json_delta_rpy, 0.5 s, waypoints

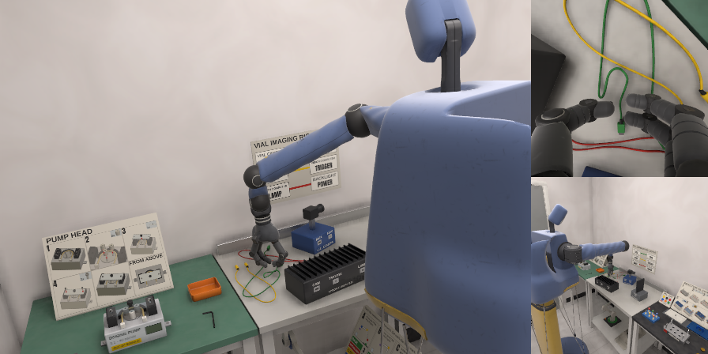R 815 7 41, -6 -3 -100, 92 38 -6, 15, tips 0 -19 158, 15 18 160, -15 18 160. Base. Camera -505 833 860, 81 -52 -29, -56 -82 -11

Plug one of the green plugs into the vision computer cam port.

{"arm": {"position": {"x": 35.7, "y": -46.1, "z": -23.7}, "rotation": {"roll": -2.1, "pitch": 4.8, "yaw": 4.1}, "grip": 0.06, "thumb": {"thumb_x": 0.0, "thumb_y": 1.5, "thumb_z": -0.6}, "index": {"index_x": 0.0, "index_y": -2.5, "index_z": -0.4}, "middle": {"middle_x": 0.0, "middle_y": -2.0, "middle_z": -0.4}}, "base": {"forward": -0.1, "left": -0.1, "turn_left": 0.0}}
